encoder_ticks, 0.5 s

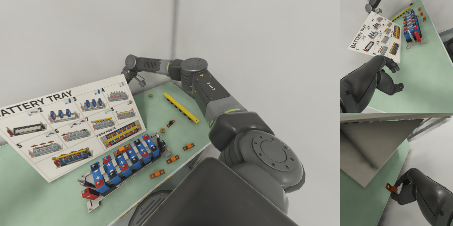R joints 93 34 -100 55 130 -54 -88, 658 -201 85, 35 -1 -94, 3 100 0, 5, tips 15 32 124, 16 59 125, 7 44 66, -10 40 58, -21 40 52. L joints 60 84 -49 109 117 -73 -48, 381 342 152, 0 0 -100, -34 94 0, 40, tips 15 -19 124, 24 -74 125, 6 -74 125, -10 -40 66, -21 -39 59. Torso joints 263. Base. Head -42 45. Camera 85 -53 531, 48 -47 -74, -67 -74 5
3110,2436,913,2672,3523,1436,1042,5,15,32,124,16,59,125,7,44,66,-10,40,58,-21,40,52,2732,3004,1493,3289,3375,1217,1497,40,15,-19,124,24,-74,125,6,-74,125,-10,-40,66,-21,-39,59,263,0,0,2048,1571,2561

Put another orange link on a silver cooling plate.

3229,2608,787,2898,3437,1545,1362,0,17,48,119,19,44,120,7,45,63,-11,42,56,-21,42,51,2732,3004,1493,3289,3375,1217,1497,40,15,-19,124,24,-74,125,6,-75,125,-10,-40,66,-21,-39,59,263,0,0,2048,1573,2561
